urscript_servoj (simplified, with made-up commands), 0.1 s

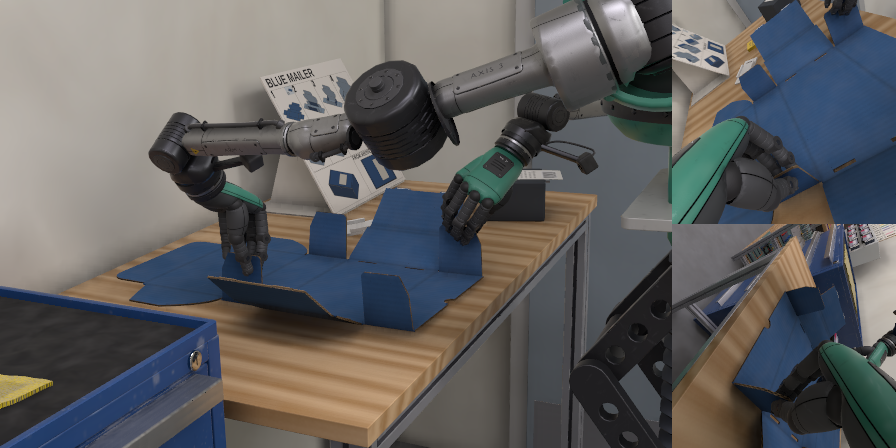R joints 9 60 -41 136 42 -47 -34, 338 -96 64, 46 -3 -89, 8 100 1, 0, tips 15 40 124, 17 52 125, 4 53 125, -13 52 122, -28 51 110. L joints 67 14 -49 30 87 -85 -85, 579 141 62, -9 0 -100, 2 100 0, 0, tips 16 -39 124, 24 -51 124, 4 -52 126, -12 -53 121, -27 -51 109. Torso joints 350. Base. Camera -150 1273 484, 45 -86 -26, -89 -45 -3
right: servoj([0.1584, 1.0444, -0.7218, 2.3753, 0.7286, -0.8148, -0.5959])
right: rq_move(255)
right: set_thumb([0.015, 0.040, 0.124])
right: set_index([0.017, 0.052, 0.125])
right: set_middle([0.004, 0.053, 0.125])
right: set_ring([-0.013, 0.052, 0.122])
right: set_little([-0.028, 0.051, 0.110])
left: servoj([1.1683, 0.2496, -0.8614, 0.5160, 1.5192, -1.4824, -1.4789])
left: rq_move(255)
left: set_thumb([0.016, -0.039, 0.124])
left: set_index([0.024, -0.051, 0.124])
left: set_middle([0.004, -0.052, 0.126])
left: set_ring([-0.012, -0.053, 0.121])
left: set_little([-0.027, -0.051, 0.109])
set_torso([0.350])
set_base([0.000, 0.000, 0.0000])

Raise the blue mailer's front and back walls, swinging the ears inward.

right: servoj([0.1598, 1.0337, -0.7235, 2.3762, 0.7169, -0.8232, -0.5872])
right: set_thumb([0.020, 0.072, 0.108])
right: set_index([0.020, 0.035, 0.118])
right: set_middle([0.005, 0.046, 0.121])
right: set_ring([-0.012, 0.046, 0.120])
left: servoj([1.1693, 0.2476, -0.8607, 0.5119, 1.5197, -1.4802, -1.4771])
left: set_thumb([0.020, -0.071, 0.109])
left: set_index([0.020, -0.038, 0.117])
left: set_middle([0.005, -0.042, 0.121])
left: set_ring([-0.012, -0.050, 0.119])
left: set_little([-0.026, -0.050, 0.108])
